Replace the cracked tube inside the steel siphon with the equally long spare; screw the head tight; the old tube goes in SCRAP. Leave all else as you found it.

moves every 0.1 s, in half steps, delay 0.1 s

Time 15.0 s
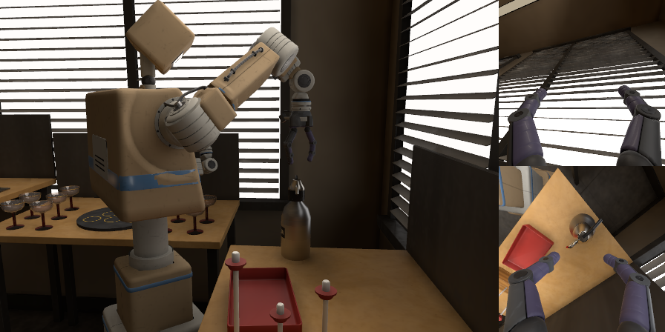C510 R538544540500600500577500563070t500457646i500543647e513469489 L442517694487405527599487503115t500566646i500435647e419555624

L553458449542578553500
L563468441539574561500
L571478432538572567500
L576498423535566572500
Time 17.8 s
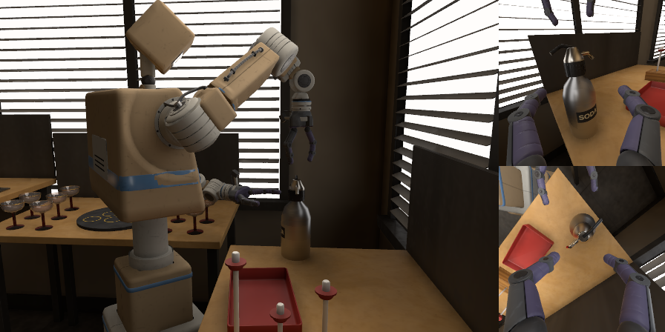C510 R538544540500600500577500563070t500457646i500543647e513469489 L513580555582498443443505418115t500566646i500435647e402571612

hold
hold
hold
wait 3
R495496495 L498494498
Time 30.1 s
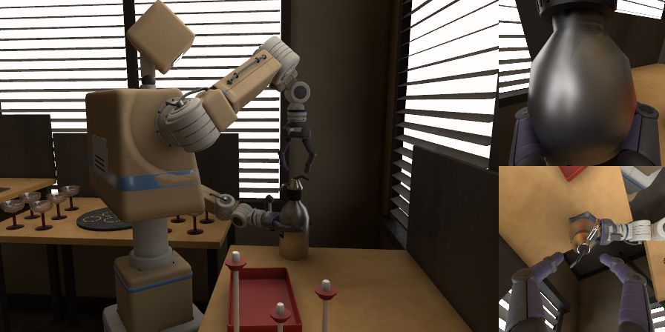C510 R536552544500600500424500565057t500463646i500536647e514474492 L542599539586499448448500414061t500544645i500466644e431573586

R498538498500616500500e517528505 Li500550481
R496550497500616500500e522536504
R496554497500606498500e520536502
R498548498500592498500e518536502
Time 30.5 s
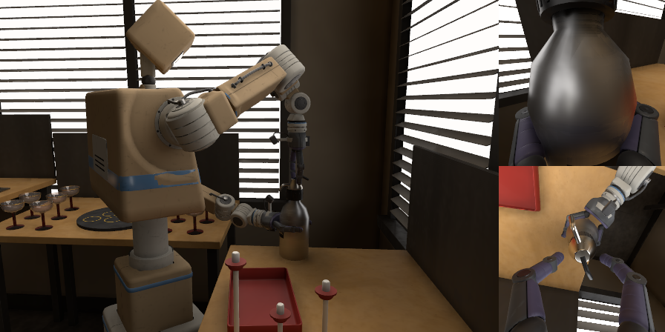C510 R536562544500600499499501600057t500463646i500536647e518479492 L542599539586499448448500414061t500544645i500466644e431573586

R498540498502562500500
R498530498502530500500
R496516497500510500500
hold
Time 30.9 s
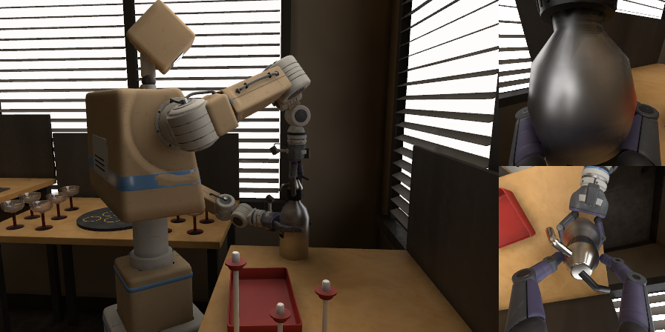C510 R536570544500600500536500593057t500463646i500536647e521485492 L542599539586499448448500414061t500544645i500466644e431573586

hold
hold
R494496499
R490496500
hold
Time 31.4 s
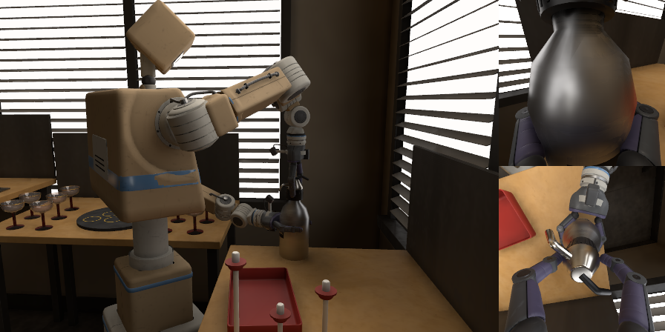C510 R535570544500600499537501593057t500463646i500536647e521486493 L542599539586499448448500414061t500544645i500466644e431573586

hold
hold
Rt500505500i500495500
hold
Rt500505500i500495500
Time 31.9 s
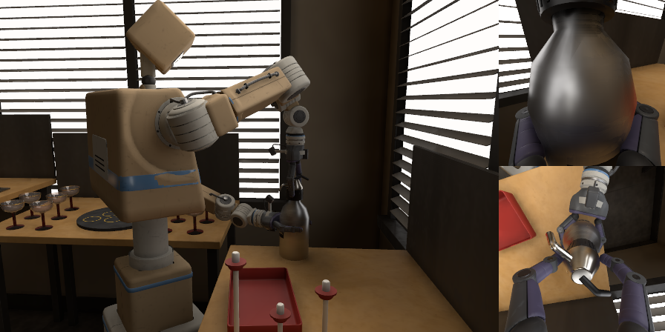C510 R535570544500600499536501593053t500465646i500535647e521486493 L542599539586499448448500414061t500544645i500466644e431573586

Rt500501500i500494500
Rt500508498i500488497
Rt500525492i500464487
Rt500540482i500447470
R496498497t500543479i500444464
R498498498500488498500i500444465
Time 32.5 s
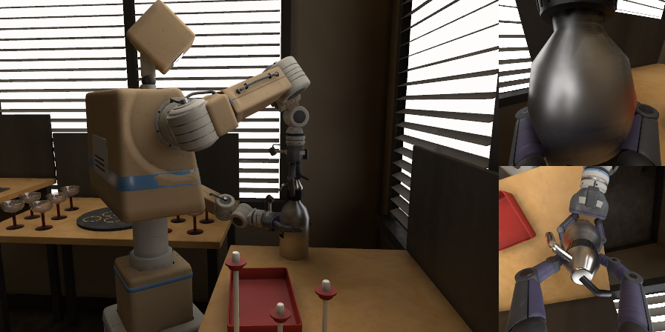C510 R535570544500600499537501593044t500469646i500530646e521486493 L542599539586499448448500414061t500544645i500466644e431573586

R503496496500468500500t500539482i500447469
R505496497500442500500t500538483i500448470
R500496498500416500500t500536484i500449472
R496496497500400500500t500536485i500450473
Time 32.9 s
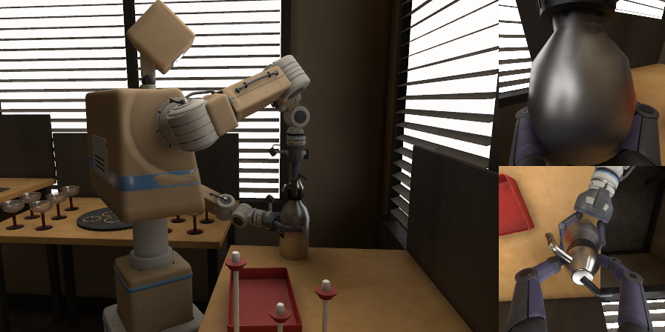C510 R535570544500600500514500599043t500470645i500530646e521485492 L542598539586499449449500414061t500544645i500466644e431573586

R496496499500390500500
R496496497500388500500e482478507
R496496497500388500500t500535485i500451474
R496496497498390500500e491494506
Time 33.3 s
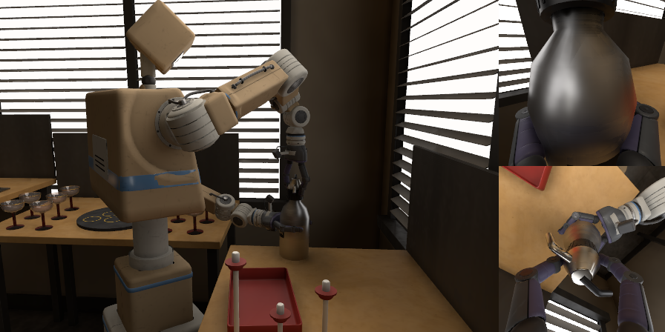C510 R535570544500600500442500582044t500470645i500530646e519481492 L542599539586499448448500414061t500544645i500466644e431573586

R496496499498388500500
R496496499500388500500e499504504
R496496499500390500500e504508499
R496496497500392500500e502506502
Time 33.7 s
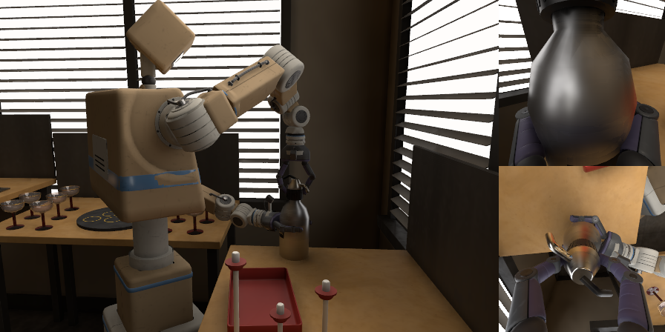C510 R535570544500600499401500514044t500470645i500530646e517479493 L542599539586499449449500414061t500544645i500466644e431573586

R496496497500390500500e497500504
R496496499500390500500e497500504
R496496499500390498500e497500504
R496496497500388498500e499502504
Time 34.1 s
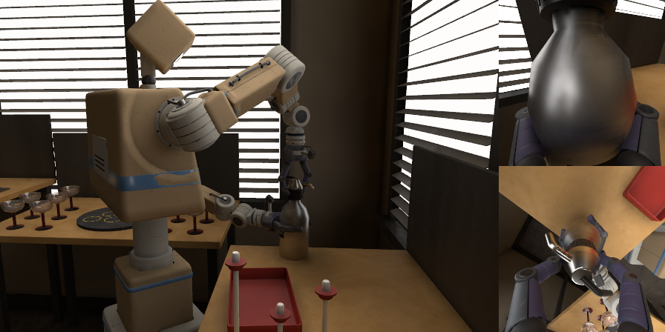C510 R534570544500600500420500440044t500470645i500530646e518479493 L542599539586499449449500414061t500544645i500466644e431573586

R498496498500390500500e499504504
R498496498500390500500e501506504
R498496498500388500500
R498496498500390500500e497502505
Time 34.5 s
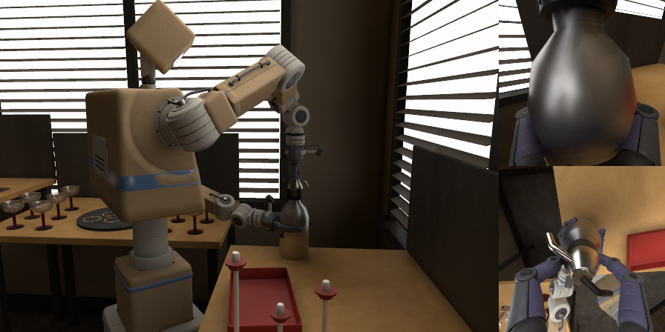C510 R534570544501600500490500401044t500470645i500530646e518479493 L542599539586499449449500414061t500544645i500466644e431573586

R496496497500390500500e501506504
R498496500500390500500e499504504
R498496498500388500500e499504506
R496496497500392500500
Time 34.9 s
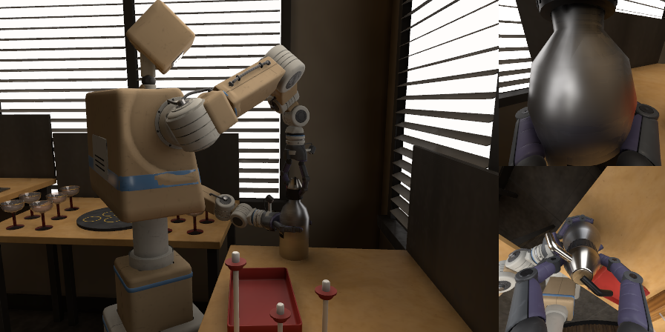C510 R535570544500600500564500423044t500470645i500530646e517479493 L542599539586499449449500414061t500544645i500466644e431573586

R498496498500398500500e493496505
R498496500500412500500
R498496500500440500500
R496496497500466500500
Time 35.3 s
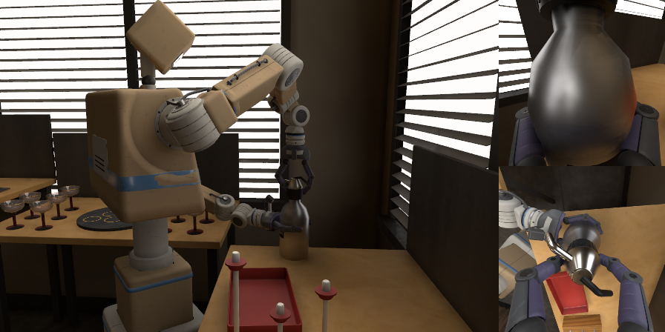C510 R535570544500600500599500486044t500470645i500530646e516478493 L542599539586499449449500414061t500544645i500466644e431573586

R496496497500484500500
hold
hold
R498496500500506500500t500527491i500461483 Li500549482
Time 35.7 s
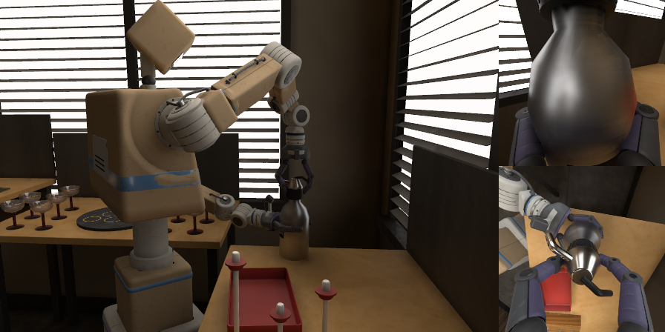C510 R534570544500600500600500502044t500470645i500530646e515477493 L542599539586499449449500414061t500544645i500466644e431573586

R498494500500510500500t500509498i500485497
R498488498500510500500t500499500i500501500
R496478497500508500500t500497500i500503500
R496456497500502498500t500495500i500504500
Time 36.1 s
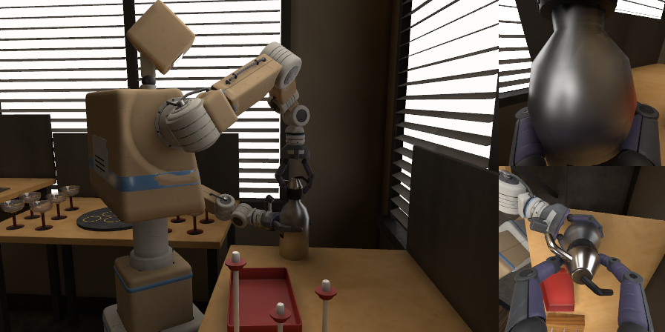C510 R535569544500600499600500497046t500469645i500531647e515477493 L542599539585499448448500414061t500544645i500466644e431573586

R496434499t500494500i500505499
R496422499500508500500i500504500
R498426498500526502500t500499501i500502500
R498452498500562500500
